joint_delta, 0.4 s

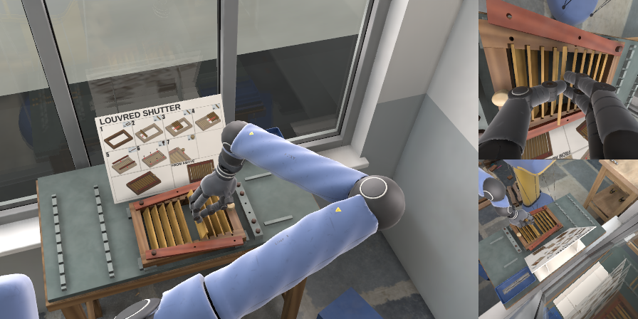R joints 39 114 -48 122 -62 30 40, 421 -626 98, 9 36 -93, 30 88 37, 0, tips 0 3 168, 15 19 180, -15 19 180. Torso joints 580. Base. Camera -363 -110 1386, 52 -43 -74, -61 -79 3

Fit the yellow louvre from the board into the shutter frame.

R492490505496492502497500t500511492i500490497m500492497 B500500500
